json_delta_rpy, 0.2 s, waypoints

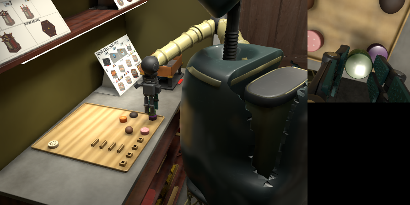R 519 -59 92, 0 1 -100, 46 -89 -1, 40. Base. Camera -477 794 828, 66 -58 -47, -67 -74 -3

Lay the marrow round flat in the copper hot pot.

{"arm": {"position": {"x": 33.4, "y": -32.4, "z": 19.8}, "rotation": {"roll": -0.2, "pitch": 0.1, "yaw": 0.0}, "grip": 0.33}}
